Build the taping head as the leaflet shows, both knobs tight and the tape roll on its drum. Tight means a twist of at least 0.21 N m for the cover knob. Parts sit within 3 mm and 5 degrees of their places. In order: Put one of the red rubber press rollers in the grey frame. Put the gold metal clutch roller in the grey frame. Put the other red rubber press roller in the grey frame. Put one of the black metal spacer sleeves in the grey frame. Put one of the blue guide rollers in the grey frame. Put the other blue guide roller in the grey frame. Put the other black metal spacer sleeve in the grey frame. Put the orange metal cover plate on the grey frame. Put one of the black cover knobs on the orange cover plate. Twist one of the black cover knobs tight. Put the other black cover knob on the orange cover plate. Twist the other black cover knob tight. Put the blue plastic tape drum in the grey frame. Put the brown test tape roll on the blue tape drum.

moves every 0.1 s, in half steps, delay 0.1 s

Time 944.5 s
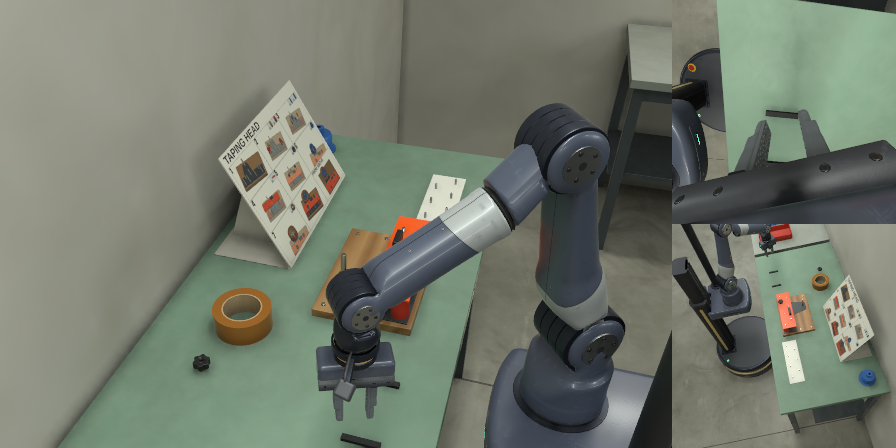C535 R507715430500600500401500490036e574610452

R472508524500502500500
R448516541500504500500
R429522557500506500500
R417526565500506500500
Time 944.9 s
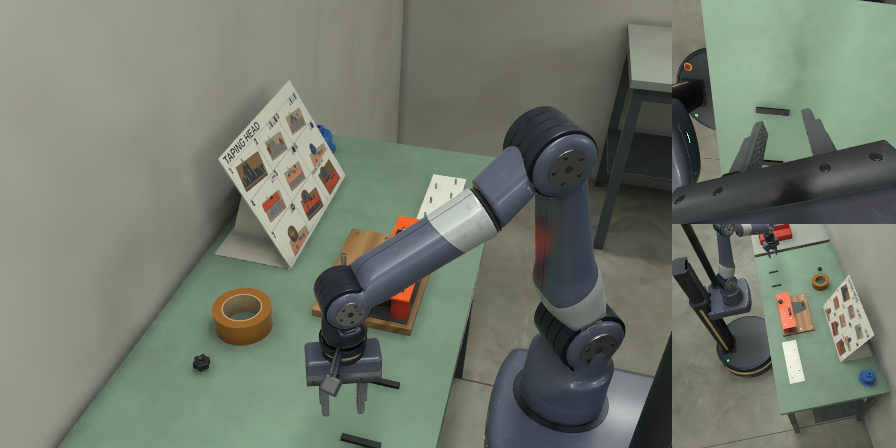C535 R499718437500600500400500492044e566613453

R413526567499506502500
R415526566500506503500
R416526567502506501500
R416526567502506501500
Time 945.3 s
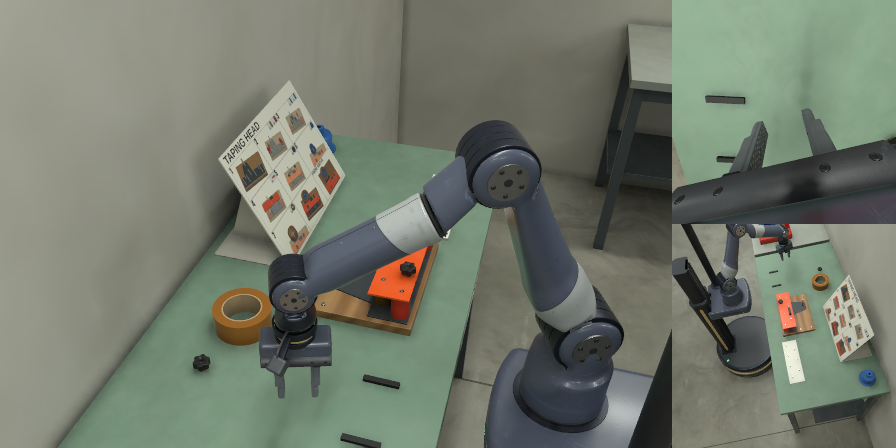C535 R478724452500600500400500497044e550621457

R415526568502506501500
R416526567500506500500
R417526565499504502500
R415526566500506503500
